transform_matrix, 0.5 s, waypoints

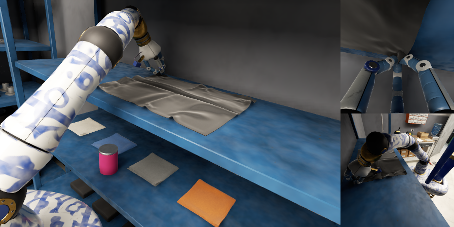R 387 611 1244, 52 32 -79, -36 92 13, 0, tips 0 -7 147, 8 5 148, -7 4 149. Camera 295 -276 1424, 15 91 -39, 99 -13 10
matrix: -0.773 -0.360 0.523 0.387 -0.216 0.924 0.316 0.611 -0.597 0.131 -0.792 1.244; gripper: 0.000; thumb: 0.000 -0.007 0.147; index: 0.008 0.005 0.148; middle: -0.007 0.004 0.149

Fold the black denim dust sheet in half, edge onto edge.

matrix: -0.809 -0.253 0.530 0.384 -0.083 0.942 0.324 0.609 -0.582 0.218 -0.784 1.254; gripper: 0.053; thumb: 0.000 0.029 0.121; index: -0.032 -0.019 0.106; middle: 0.033 -0.019 0.106
